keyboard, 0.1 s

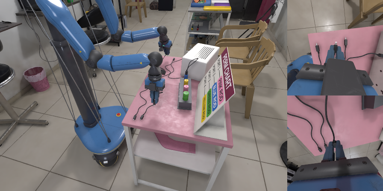R 30 608 693, -2 98 -21, 93 -6 -36, 11. L 161 627 1300, 24 91 35, 83 0 -56, 11. Base. Camera 1478, -3 64 77, 100 5 0

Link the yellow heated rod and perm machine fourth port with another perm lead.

R> d5 r6 w5 i2 e1 l1 x11 L> d2 r3 s5 e3 x11
